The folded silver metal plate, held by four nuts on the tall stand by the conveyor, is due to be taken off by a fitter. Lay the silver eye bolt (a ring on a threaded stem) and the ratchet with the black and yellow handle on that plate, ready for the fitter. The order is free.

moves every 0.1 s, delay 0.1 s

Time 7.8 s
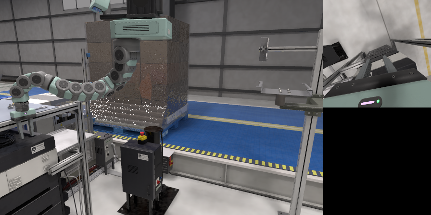C514 R307618531500600500443500418042e359551541

B499510487
B499510487
B499510486
B499510486
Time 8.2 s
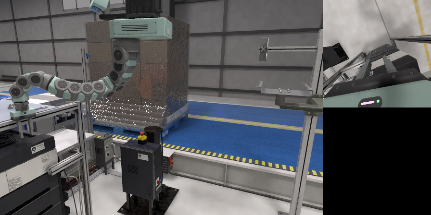C514 R305618533500600500439500421042e358551542

B499510487
B499510487
B499510487
B498509488
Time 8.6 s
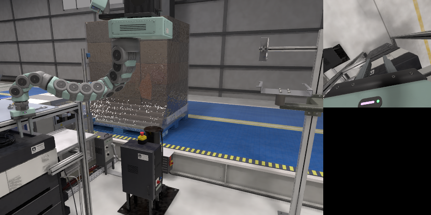C514 R304618536500600500436500423042e357551542

B498509489
B499508490
B500507491
B500506491
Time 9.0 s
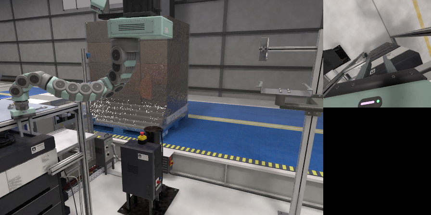C514 R303618537500600500434500425042e356551542

B499506492
B499505494
B499504495
B500503496
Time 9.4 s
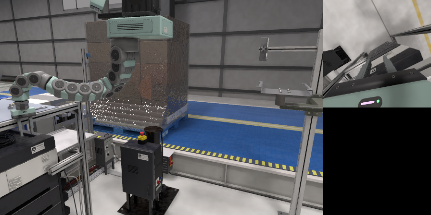C514 R302618539500600500432500427042e355551542

hold
hold
B500500499
B499501498
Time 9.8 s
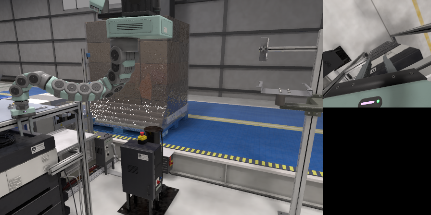C514 R301618540500600500431500428042e355551542

B499503497
B500504496
B500504495
B499504494
